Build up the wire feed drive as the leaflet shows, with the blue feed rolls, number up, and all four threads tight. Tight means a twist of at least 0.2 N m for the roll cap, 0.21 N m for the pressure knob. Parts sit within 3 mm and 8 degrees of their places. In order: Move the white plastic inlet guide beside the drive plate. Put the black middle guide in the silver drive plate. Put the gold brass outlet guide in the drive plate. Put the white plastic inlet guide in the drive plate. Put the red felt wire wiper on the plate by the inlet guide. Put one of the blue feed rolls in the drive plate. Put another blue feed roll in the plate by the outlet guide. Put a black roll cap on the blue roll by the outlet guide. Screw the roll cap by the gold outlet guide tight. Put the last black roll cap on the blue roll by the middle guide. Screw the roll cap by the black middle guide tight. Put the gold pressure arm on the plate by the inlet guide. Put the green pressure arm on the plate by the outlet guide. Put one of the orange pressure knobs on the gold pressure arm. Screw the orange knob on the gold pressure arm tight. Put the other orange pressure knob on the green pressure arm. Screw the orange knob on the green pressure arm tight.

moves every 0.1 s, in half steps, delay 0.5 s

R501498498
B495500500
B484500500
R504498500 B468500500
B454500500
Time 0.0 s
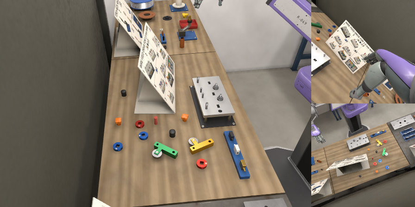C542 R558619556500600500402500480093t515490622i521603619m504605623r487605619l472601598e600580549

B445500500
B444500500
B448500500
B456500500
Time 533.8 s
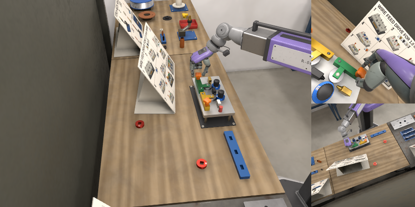C542 R544681503500600500400500492017t515522622i515573623m506536587r492532579l482533570e588629490

Rt500504500i500496500
Rt500499500i500496500
Ri500496500
Rt500501500i500499500
Rt501513497i501488498m500499498r500499498l500500499
Rt503526492i504475493m500498496r500499496l501499497
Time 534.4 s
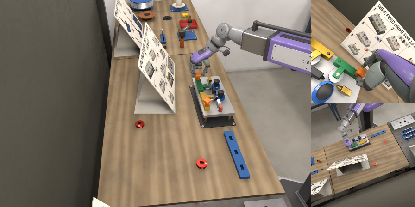C542 R544681503500600500400500492014t515524622i515570623m506536587r492532579l482533570e588629491

Rt504536484i507463485m500498496l501499496
Rm500498496r500499496l501499496
Rt504536484i507463485m501498496r500499496l501499496
Rm501499496r500499496l501499496
Rm500499496r500499496l501500496
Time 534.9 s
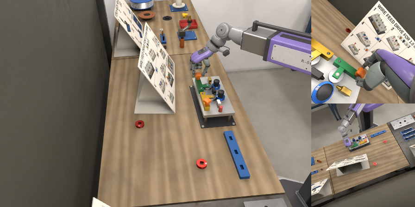C542 R544681503500600500400500492011t515525622i515566623m506536586r492532578l482532569e588629491

Rm500499496r500499496l501500496
Rm500499496r500499496
Rm500499496r500499496l500500497
Rm500499496r500499496
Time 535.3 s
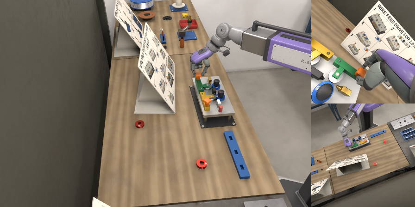C542 R544681503500600500400500492008t516526622i515565623m507533581r492530573l483531564e588629491

R501500498500502500500
R501500498500504500500m500500497r500500496
R501500498500508500500
R501498498500510500500
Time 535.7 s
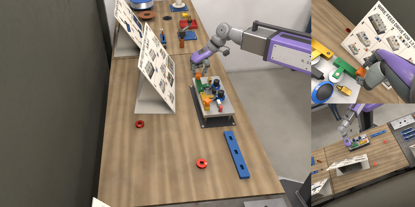C542 R544681503500600500400500492008t516526622i515566623m507532575r492529568l484531559e588629491

R501498498500510500500m500501498
R500500500500510500500
R500500500500510500500
R502498501500510500500
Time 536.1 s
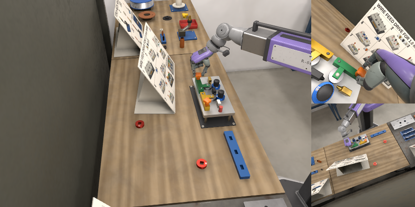C542 R544681503500600500400500495007t515526622i515566623m507532572r492528565l483531557e588629490

R502498501502510501500
R502498501502510501500
R502498501500510500500
R500498500500512500500
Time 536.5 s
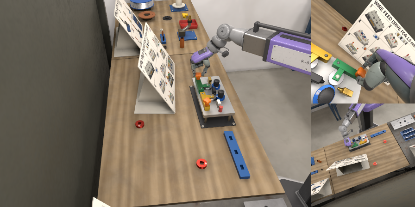C542 R544681503501600500400501502008t513526622i515565623m507533570r492528565l483531557e589629488

R500498500500512500500
R502498501500510500500t509536483
R502498501500510500500
R502498501502510501500
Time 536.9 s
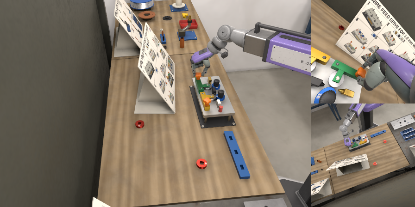C542 R544681503500600500400500508007t512526622i516565623m507533570r492528565l483531557e589629486

R502498501502510501500
R502498501500508500500t512536483i506464485
R502498501500506500500
hold
